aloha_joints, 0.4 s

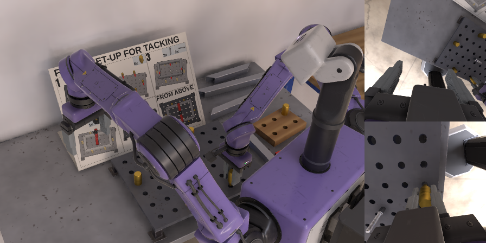R joints 117 35 55 134 73 73 -12, 327 -96 95, 0 -1 -100, -99 13 0, 24. L joints 161 18 13 85 8 -96 40, 519 275 376, 0 0 -100, 0 -100 0, 94. Torso joints 747. Base. Camera -244 767 1226, 50 -55 -66, -72 -69 3
[2.810, 0.309, 0.225, 1.486, 0.137, -1.668, 0.694, 1.00, 2.035, 0.605, 0.959, 2.330, 1.282, 1.273, -0.202, 0.26, 0.747, 0.000, 0.000, 0.000]

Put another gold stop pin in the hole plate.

[2.810, 0.309, 0.225, 1.487, 0.137, -1.668, 0.694, 1.00, 2.025, 0.601, 0.951, 2.324, 1.270, 1.262, -0.195, 0.00, 0.747, 0.000, 0.000, 0.000]
